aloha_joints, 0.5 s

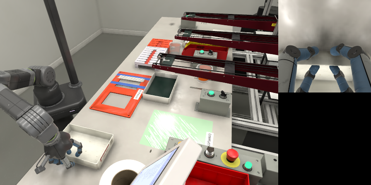R joints 35 60 76 68 134 -91 28, 580 56 35, -12 15 -98, -99 -4 11, 38, tips 0 -27 147, 27 0 146, 0 27 146, -27 0 146. Camera 1113 150 684, -73 29 -61, 41 91 -6
[0.607, 1.051, 1.322, 1.191, 2.333, -1.585, 0.485, 0.25, 0.000, -0.027, 0.147, 0.027, 0.000, 0.146, 0.000, 0.027, 0.146, -0.027, 0.000, 0.146]

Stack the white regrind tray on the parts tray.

[0.613, 0.991, 1.364, 1.221, 2.373, -1.600, 0.530, 0.25, 0.000, -0.027, 0.147, 0.026, 0.000, 0.146, 0.000, 0.027, 0.146, -0.027, 0.000, 0.147]
